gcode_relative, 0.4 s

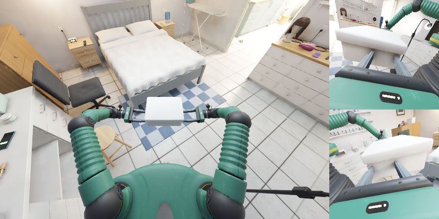R 543 -140 890, 0 98 -18, 100 0 0, 69. L 542 144 889, 0 -98 -18, -100 0 0, 68. Base. Head 0 54. Camera 109 0 1590, 58 0 -82, 0 -100 0

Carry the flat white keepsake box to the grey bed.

T1 G91 G1 X0.4 Y0.0 Z-0.2
T2 G91 G1 X0.4 Y0.0 Z-0.2
M100 (base) 74.9 0.0 0.0
